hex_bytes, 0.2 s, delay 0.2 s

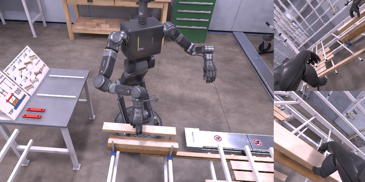R 37 988 780, 0 100 0, -8 0 -100, 50, tips 15 14 124, 24 79 125, 7 79 125, -11 43 56, -22 42 51. L 524 912 1173, 1 94 -34, 1 34 94, 60, tips 15 -9 124, 21 -84 125, 4 -84 125, -12 -85 122, -27 -87 109. Base. Camera 1261, 2 66 75, 100 -2 0

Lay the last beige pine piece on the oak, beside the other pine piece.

8047FE7FF800800800A1F8008008008008008008008008008008008008008008007FC8028018008008006118008008008008008008008008008008008008008008008237F7800
